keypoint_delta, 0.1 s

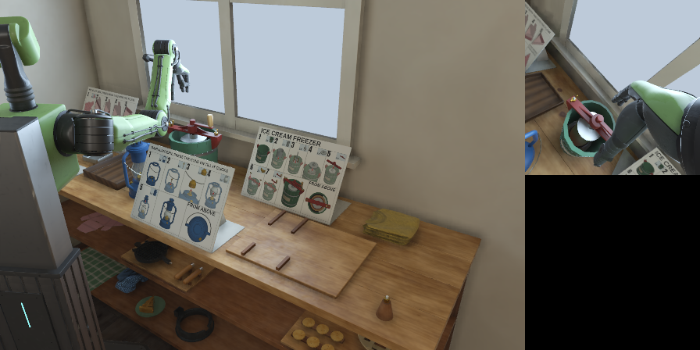R -346 498 1707, 0 100 0, 26 0 97, 96, tips 15 -12 123, 24 104 125, 6 107 126, -10 40 66. Base. Camera 918, -1 46 89, 100 2 0

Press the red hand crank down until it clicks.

done
